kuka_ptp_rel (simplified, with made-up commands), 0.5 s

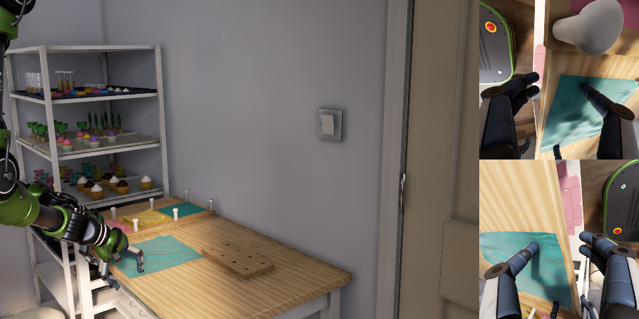R joints -42 -22 82 -79 -39 -72, 352 -105 781, 35 5 -94, -93 13 -34, 62, tips 0 -40 146, 12 39 147, -12 39 146. L joints -42 -20 80 -79 -37 -74, 366 90 782, 35 -5 -94, 93 8 35, 62, tips 0 41 146, 12 -38 146, -12 -38 146. Torso joints 791. Base. Camera -136 -1302 1383, 59 78 -21, 80 -61 -3

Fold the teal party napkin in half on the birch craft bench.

R: PTP_REL {A1 -0.25, A2 -0.11, A3 0.25, A4 0.23, A5 -0.25, A6 -0.14}
R: GRIP(60.5)
R: SET_thumb({thumb_x 0.0, thumb_y 0.5, thumb_z -1.4})
L: PTP_REL {A1 -0.92, A2 -0.71, A3 0.44, A4 -0.12, A5 -0.74, A6 0.71}
L: GRIP(60.3)
L: SET_thumb({thumb_x 0.0, thumb_y -0.2, thumb_z -1.1})
